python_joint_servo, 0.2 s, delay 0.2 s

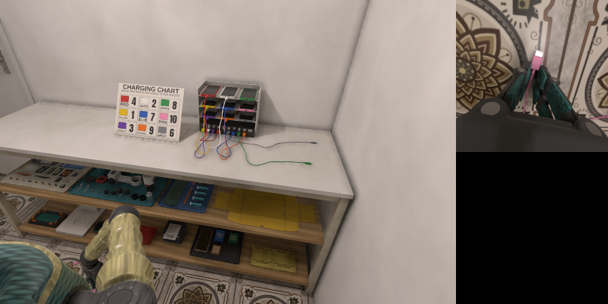R joints 70 -15 33 56 113 37 94, 625 222 36, -9 4 -100, 46 89 0, 15. Torso joints 290. Base. Camera -166 -395 1392, 84 -9 -54, -9 -100 3
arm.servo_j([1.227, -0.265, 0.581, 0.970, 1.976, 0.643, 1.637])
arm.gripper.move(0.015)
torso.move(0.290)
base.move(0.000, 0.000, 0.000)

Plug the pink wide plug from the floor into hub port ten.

arm.servo_j([1.227, -0.266, 0.581, 0.970, 1.977, 0.643, 1.636])
arm.gripper.move(0.011)
torso.move(0.331)
